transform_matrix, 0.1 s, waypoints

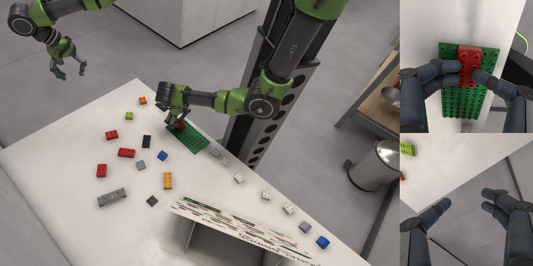R 645 -227 964, -1 0 -100, 100 1 -1, 46, tips 0 -33 146, 12 31 146, -12 31 146. L 271 -27 787, 2 -1 -100, -89 -45 -1, 15, tips 0 16 129, 12 -16 131, -12 -16 131. Base. Camera 488 618 1629, -28 -54 -80, -94 33 11
right matrix: -0.009 1.000 -0.010 0.645 1.000 0.009 -0.004 -0.227 -0.004 -0.011 -1.000 0.964; gripper: 0.046; thumb: 0.000 -0.033 0.146; index: 0.012 0.031 0.146; middle: -0.012 0.031 0.146
left matrix: 0.453 -0.891 0.017 0.271 -0.891 -0.453 -0.008 -0.027 0.015 -0.012 -1.000 0.787; gripper: 0.015; thumb: 0.000 0.016 0.129; index: 0.012 -0.016 0.131; middle: -0.012 -0.016 0.131
base: 0.000 0.000 0.000

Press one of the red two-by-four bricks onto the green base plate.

right matrix: 0.000 1.000 -0.002 0.646 1.000 0.000 0.000 -0.227 0.000 -0.002 -1.000 0.964; thumb: 0.000 -0.033 0.145; index: 0.012 0.030 0.146; middle: -0.012 0.030 0.146
left matrix: 0.453 -0.891 0.017 0.271 -0.891 -0.454 -0.006 -0.026 0.013 -0.012 -1.000 0.771; gripper: 0.000; thumb: 0.000 0.006 0.124; index: 0.012 -0.009 0.128; middle: -0.012 -0.007 0.127
